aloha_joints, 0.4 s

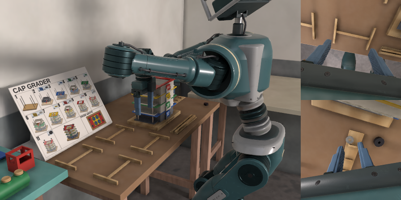R joints 90 57 -105 106 -94 76 112, 438 -268 59, 0 0 -100, 88 47 0, 31. L joints 111 54 -108 133 -82 81 -104, 326 183 162, 0 0 -100, 0 -100 0, 84. Torso joints 334. Base. Camera -259 1159 584, 47 -82 -32, -87 -49 0
[1.930, 0.937, -1.881, 2.316, -1.423, 1.417, -1.812, 0.76, 1.568, 0.989, -1.830, 1.851, -1.643, 1.324, 1.953, 0.28, 0.334, 0.000, 0.000, 0.000]

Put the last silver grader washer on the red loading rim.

[1.931, 0.938, -1.880, 2.316, -1.421, 1.418, -1.813, 0.76, 1.532, 0.985, -1.835, 1.847, -1.675, 1.287, 2.189, 0.28, 0.333, 0.000, 0.000, 0.000]
